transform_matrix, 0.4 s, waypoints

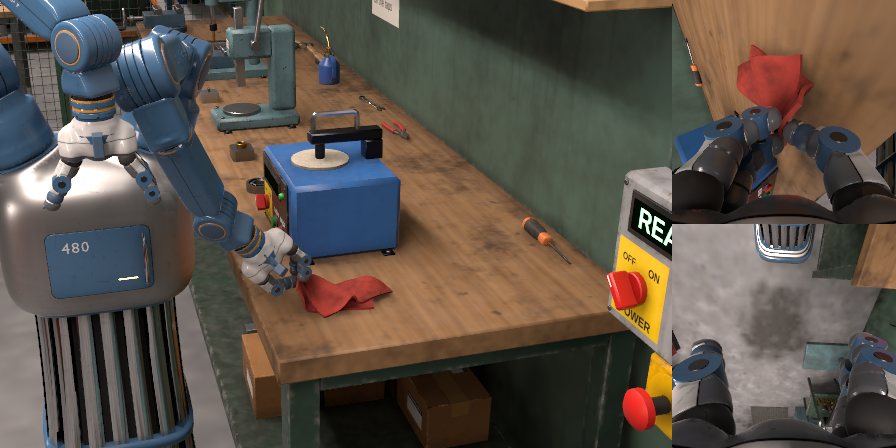R 447 16 1208, 0 0 -100, 0 100 0, 115, tips 0 -72 116, 15 70 117, -15 70 117. L 225 345 921, -18 66 -72, 19 -70 -69, 0, tips 0 11 112, 15 -11 114, -16 -11 114. Camera 1710 8 1682, -88 25 -40, 27 96 0
right matrix: -1.000 0.000 -0.001 0.447 0.000 1.000 0.000 0.016 0.001 0.000 -1.000 1.208; gripper: 0.115; thumb: 0.000 -0.072 0.116; index: 0.015 0.070 0.117; middle: -0.015 0.070 0.117
left matrix: 0.965 0.189 -0.185 0.225 0.264 -0.699 0.664 0.345 -0.004 -0.689 -0.724 0.921; gripper: 0.000; thumb: 0.000 0.011 0.112; index: 0.015 -0.011 0.114; middle: -0.016 -0.011 0.114

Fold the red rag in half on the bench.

right matrix: -1.000 0.000 0.000 0.447 0.000 1.000 0.000 0.017 0.000 0.000 -1.000 1.209
left matrix: 0.965 0.181 -0.192 0.225 0.264 -0.674 0.690 0.339 -0.004 -0.716 -0.698 0.915; thumb: 0.000 0.011 0.111; index: 0.015 -0.010 0.113; middle: -0.016 -0.010 0.114
